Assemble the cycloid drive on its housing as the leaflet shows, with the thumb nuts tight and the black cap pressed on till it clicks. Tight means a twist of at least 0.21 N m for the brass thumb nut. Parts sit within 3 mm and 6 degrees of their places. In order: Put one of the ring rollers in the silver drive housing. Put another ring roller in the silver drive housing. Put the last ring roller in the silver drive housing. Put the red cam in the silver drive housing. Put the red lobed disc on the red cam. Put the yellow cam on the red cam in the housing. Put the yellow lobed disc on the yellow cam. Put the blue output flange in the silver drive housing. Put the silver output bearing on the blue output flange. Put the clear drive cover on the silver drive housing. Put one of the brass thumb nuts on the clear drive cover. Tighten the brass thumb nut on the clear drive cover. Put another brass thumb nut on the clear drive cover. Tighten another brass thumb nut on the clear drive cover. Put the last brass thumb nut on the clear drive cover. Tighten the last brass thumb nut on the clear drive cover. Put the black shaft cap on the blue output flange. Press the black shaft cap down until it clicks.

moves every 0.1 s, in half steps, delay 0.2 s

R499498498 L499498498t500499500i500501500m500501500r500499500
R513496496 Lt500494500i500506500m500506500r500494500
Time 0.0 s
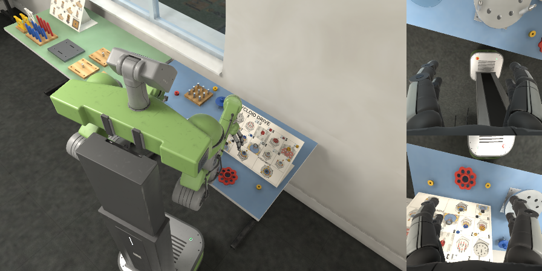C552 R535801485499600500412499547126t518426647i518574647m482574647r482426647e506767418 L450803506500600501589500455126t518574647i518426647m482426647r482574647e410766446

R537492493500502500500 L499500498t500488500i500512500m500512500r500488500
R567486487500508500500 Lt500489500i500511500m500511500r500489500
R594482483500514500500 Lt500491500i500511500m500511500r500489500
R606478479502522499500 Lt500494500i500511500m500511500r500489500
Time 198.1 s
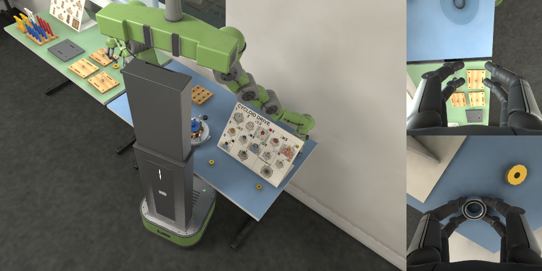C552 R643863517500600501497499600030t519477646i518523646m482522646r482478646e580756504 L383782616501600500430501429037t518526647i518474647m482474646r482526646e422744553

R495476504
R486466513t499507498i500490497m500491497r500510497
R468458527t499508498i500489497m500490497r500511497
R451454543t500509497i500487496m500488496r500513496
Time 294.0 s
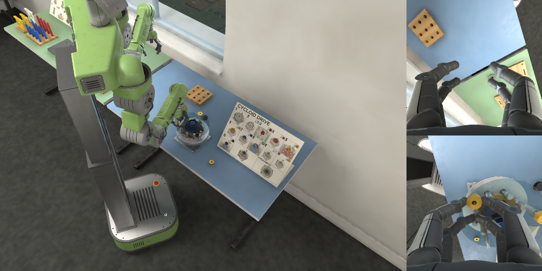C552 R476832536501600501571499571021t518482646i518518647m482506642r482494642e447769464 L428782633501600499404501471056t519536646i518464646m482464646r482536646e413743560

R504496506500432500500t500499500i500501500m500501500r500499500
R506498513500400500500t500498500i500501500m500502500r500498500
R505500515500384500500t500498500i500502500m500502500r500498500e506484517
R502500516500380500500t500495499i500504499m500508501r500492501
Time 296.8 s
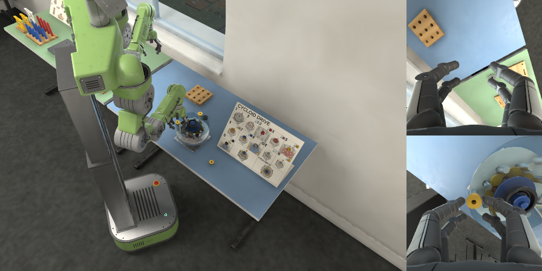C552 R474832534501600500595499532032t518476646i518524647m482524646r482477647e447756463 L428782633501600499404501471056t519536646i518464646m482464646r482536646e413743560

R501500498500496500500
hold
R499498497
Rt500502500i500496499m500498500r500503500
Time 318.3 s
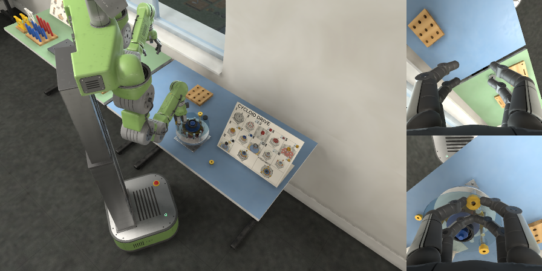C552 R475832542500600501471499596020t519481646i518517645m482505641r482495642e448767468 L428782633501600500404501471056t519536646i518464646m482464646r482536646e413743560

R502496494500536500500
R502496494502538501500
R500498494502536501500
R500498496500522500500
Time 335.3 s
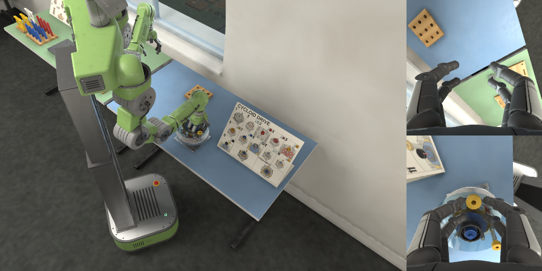C552 R498831523499600499433499426033t518476647i518524647m482524647r482476646e453760462 L428782633501600499404501471056t519536646i518464646m482464646r482536646e413743560

R495498479500380500500
R501500481500380500500
R505502481500380500500
R507502481500380500500e501482496
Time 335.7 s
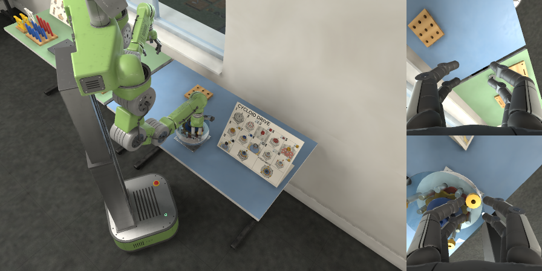C552 R497831518500600499515499401033t518476647i518524647m482524647r482476646e451758459 L428782633501600499404501471056t519536646i518464646m482464646r482536646e413743560

R511500483500380500500
R516498487500380500500
R518498492500380500500
R513498494500406500500
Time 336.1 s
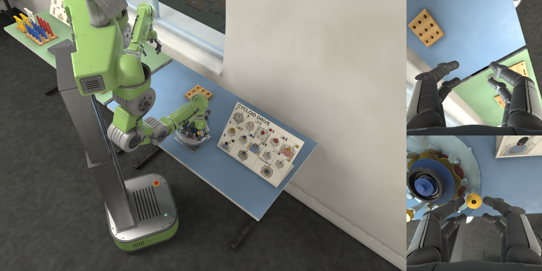C552 R501831514501600499586499449033t518476647i518524647m482524647r482476646e452755459 L428782633501600499404501471056t519536646i518464646m482464646r482536646e413743560

R506498496500452500500
hold
hold
hold
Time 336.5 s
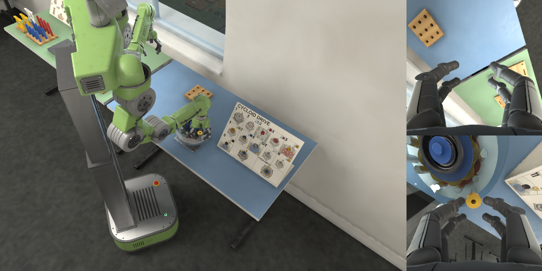C552 R504831514501600499600499501033t518476647i518524647m482524647r482476646e453754459 L428782633501600499404501471056t519536646i518464646m482464646r482536646e413743560

R498500499500502500500t500506500i500494500m500495500r500505500
R497500501502506501500r500510500
R498500499502510501500t500506500i500494500m500495500r500504500
R496500499501514498500t500501499i500499499m500495500r500505500
R494498498501530498500t500503499i500498499m500498500r500501500
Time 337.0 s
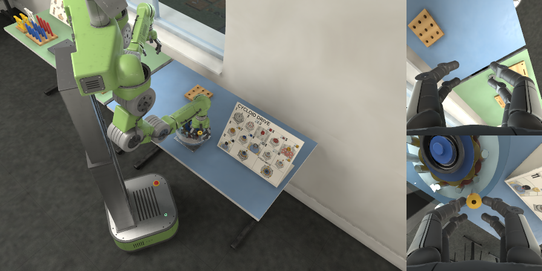C552 R504832514501600500600499497024t518480647i518520647m482519647r482482646e453754459 L428782633501600499404501471056t519536646i518464646m482464646r482536646e413743560

R492498499500550500500t500512495i500485494m500488495r500513495
R489498502500578500500t500520492i500473489m500477489r500524489
R485500505500602500500t500524489i500467484m500472485r500528485
R486500509500616500500i500469485m500482491r500518490
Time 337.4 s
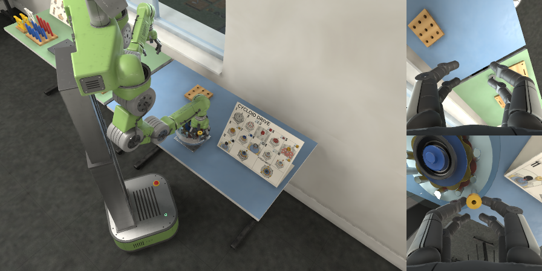C552 R502832514501600499592499462021t518482646i518518646m482507642r482494642e452755459 L428782633501600499404501471056t519536646i518464646m482464646r482536646e413743560

R488500515500618500500t500522490i500471486m500485492r500515492
R490500515500618500500t501520492i500473488m500487494r500514494
R493500517500618500500t501519492i500474488m500488494r500512494
R497500518500618500500t501518493i500475490m500489495
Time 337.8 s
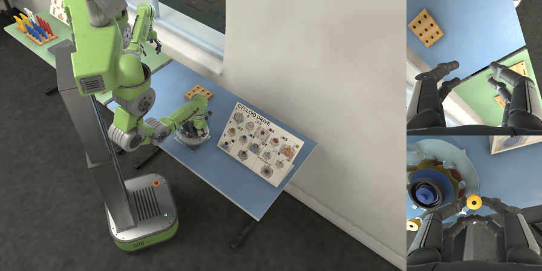C552 R498832517500600498532499405020t518483646i518518646m482506642r482495642e451758459 L428782633501600500404501471056t519536646i518464646m482464646r482536646e413743560

R502500518501618498500t500517493i500476490m500490495r500510495
R505498515501618498500t500516494m500491496
R508498514502618501500t500515494i500477491r500508496e508502512
R511498511502618501500t500514494i500478491m500492496
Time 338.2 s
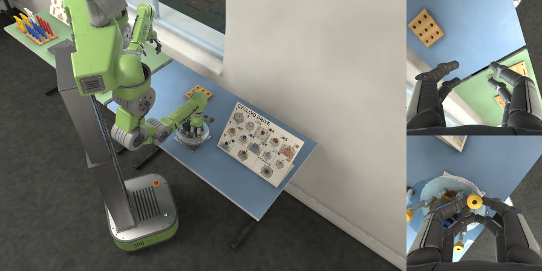C552 R497832522500600499448499414020t518483646i518519647m482506642r482495642e453760462 L428782633501600500404501471056t519536646i518464646m482464646r482536646e413743560

R514496508500618500500t500514495i500479492m500493497r500507497
R516498504500618500500r500506497
R517498500500618500500t500514495i500480492m500494497
R517498496501618498500i500481493
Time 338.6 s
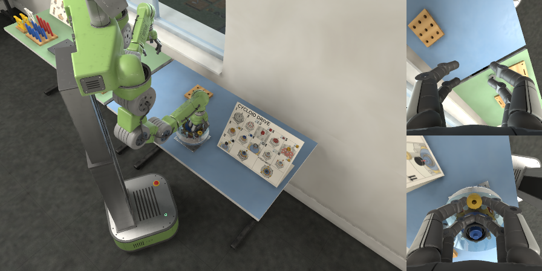C552 R500832525499600500404498473020t518482647i518519647m482507643r482495642e455761464 L428782633501600500404501471056t519536646i518464646m482464646r482536646e413743560

R516500491501618498500t500513495m500495498r500505498
R515498489500616500500i500482493
R514498486500618500500m500496498r500504498
R510498485500618500500
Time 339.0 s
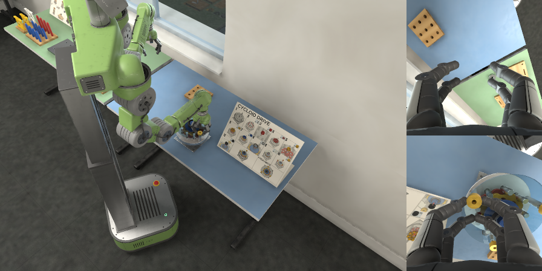C552 R506832525499600501423499564021t518482647i518518647m482507643r482495643e456763464 L428782633501600499404501471056t519536646i518464646m482464646r482536646e413743560

R505498482500618500500i500483494
R501498481500618500500
R499498480500618500500
R494498483500618500500
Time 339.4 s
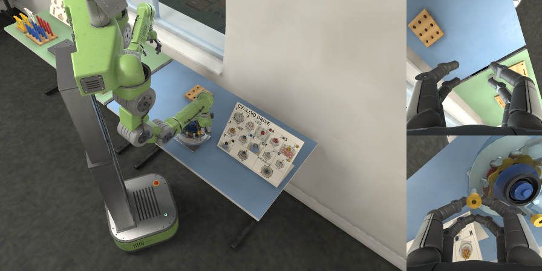C552 R509832522500600501489499599021t518482647i518518647m482507643r482494643e456765463 L428782633501600500404501471056t519536646i518464646m482464646r482536646e413743560

R489498483500618500500
R486500486500616500500e488504487
R483500489500610500500e489502489
R488498493500570500500
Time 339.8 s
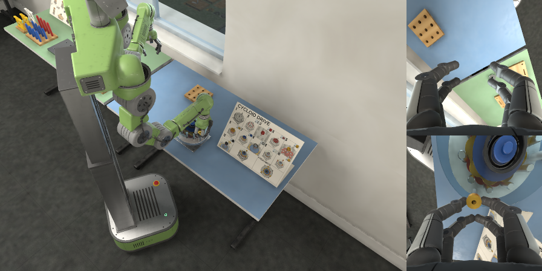C552 R508832517501600501568499573021t518482647i518518647m482507643r482494643e454767460 L428782633501600499404501471056t519536646i518464646m482464646r482536646e413743560

R494498498500526500500
hold
hold
R500498500500486500500t500510497i500487496m500497499r500503499
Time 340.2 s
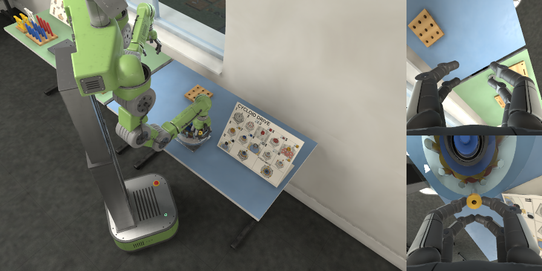C552 R506832515501600500592499539021t518482647i518519647m482507643r482494643e453768459 L428782633501600499404501471056t519536646i518464646m482464646r482536646e413743560

R502498501500466500500t500503499i500495499m500499500r500501500
R507498505500430500500t500499500i500501500m500501500r500499500
R510498508502398501500t500499500m500501500r500499500
R508498512502382501500t500498500i500501500m500502500r500498500
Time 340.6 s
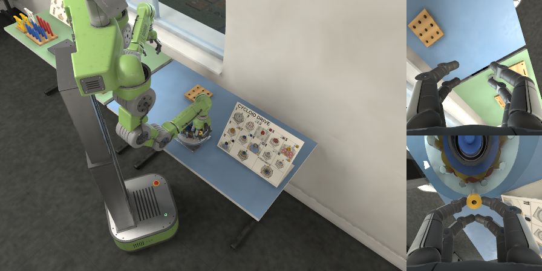C552 R507832516501600500584499554022t518481647i518519647m482507643r482494643e453767460 L428782633501600500404501471056t519536646i518464646m482464646r482536646e413743560

R508498514500380500500t500498500i500501500m500503500r500497500
R505498515500380500500t500495499i500505499m500508501r500492501
R500498517500380500500t500496499i500504499m500511502r500488502
R495500518501378498500t500498500i500502500m500510503r500488503
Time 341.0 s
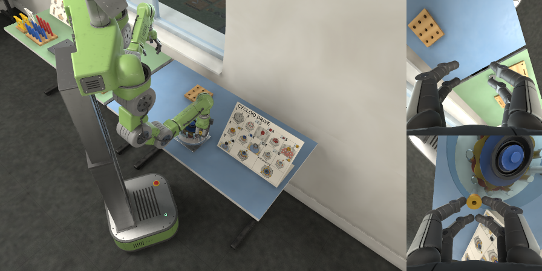C552 R509831521500600501504499600029t518477647i518522647m482512643r482490643e456765463 L428782633501600499404501471056t519536646i518464646m482464646r482536646e413743560

R492500514501378498500m500508502r500491502
R487500512500380500500t500501500i500499500
R483500511500380500500m500503501r500497501
R483498506500380500500e496486500
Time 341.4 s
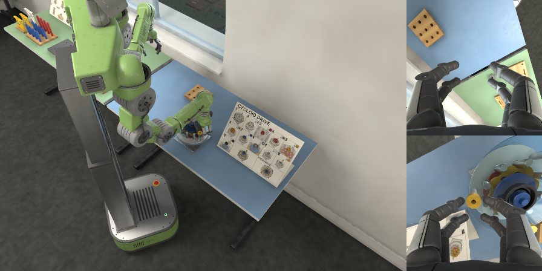C552 R506832525500600501432499574033t518475647i518525647m482522646r482479646e456763464 L428782633501600499404501471056t519536646i518464646m482464646r482536646e413743560

R480498501500380500500
R480498496500378500500
R479498492500378500500
R481500488499380502500
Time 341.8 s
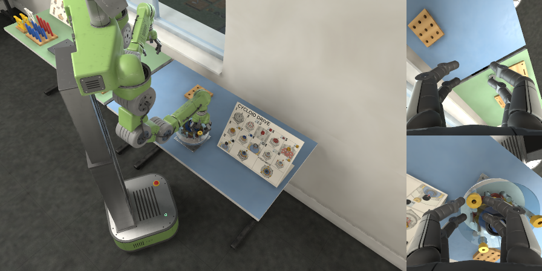C552 R501832526499600500400499495032t518476647i518524647m482524647r482476647e454761464 L428782633501600499404501471056t519536646i518464646m482464646r482536646e413743560

R482498486499380502500
R487498484502380501500
R490498481502378501500
R495500481500380500500
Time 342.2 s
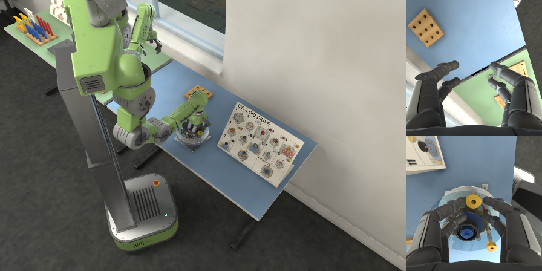C552 R497831523499600499441498419032t518476647i518524647m482524647r482476647e452760461 L428782633501600499404501471056t519536646i518464646m482464646r482536646e413743560

R499500480500380500500
R504500480500378500500e497482492
R508498479500380500500
R512498481500380500500
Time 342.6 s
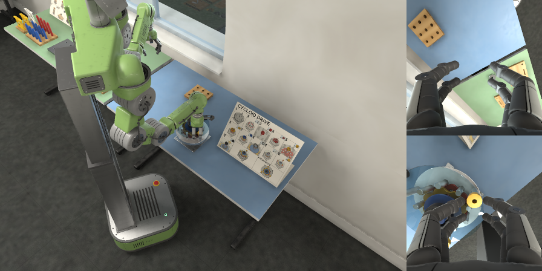C552 R497831517500600499526499403032t518476647i518524647m482524647r482476647e451757459 L428782633501600499404501471056t519536646i518464646m482464646r482536646e413743560

R515498484500380500500
R516498491500378500500
R517500496500388500500
R510500497500430500500
